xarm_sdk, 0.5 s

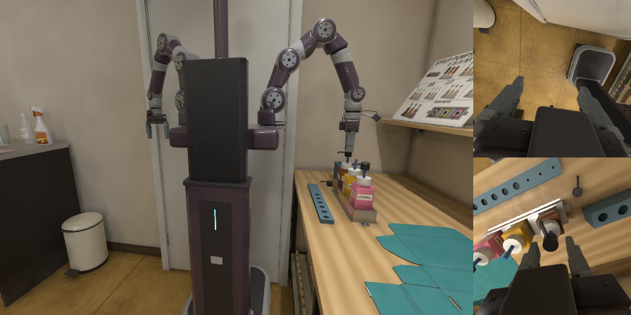R 93 -517 213, 0 -1 -100, 98 -20 0, 46. L 198 442 232, 0 0 -100, 0 -100 0, 94. Base. Camera -907 -223 394, 95 19 -23, 19 -98 -1
right.set_servo_cartesian([93.4, -516.6, 212.8, 180.0, 0.3, 78.5])
right.set_gripper_position(415)
left.set_servo_cartesian([197.7, 442.2, 231.6, -179.9, 0.0, 0.0])
left.set_gripper_position(850)
base.move(0.0, 0.0, 0.0)

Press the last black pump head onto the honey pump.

right.set_servo_cartesian([114.7, -509.6, 243.3, 180.2, 0.0, 41.0])
left.set_servo_cartesian([197.7, 442.4, 231.3, -180.0, 0.0, 0.0])
base.move(0.2, -0.2, 0.0)
